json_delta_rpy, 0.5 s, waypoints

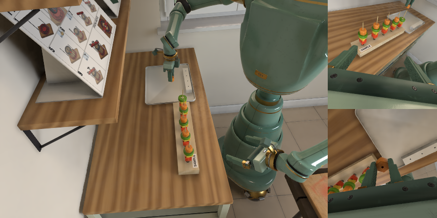R 363 -368 931, 1 0 -100, -81 -58 -1, 26. L 486 162 972, 5 -89 -45, -100 -5 0, 110. Camera 986 400 1719, -41 -56 -72, -77 64 -6

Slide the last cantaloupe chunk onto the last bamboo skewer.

{"right": {"position": {"x": 23.0, "y": 75.1, "z": 43.6}, "rotation": {"roll": -0.1, "pitch": 0.4, "yaw": 3.0}, "grip": 0.22}, "left": {"position": {"x": 0.0, "y": 0.1, "z": 0.0}}}
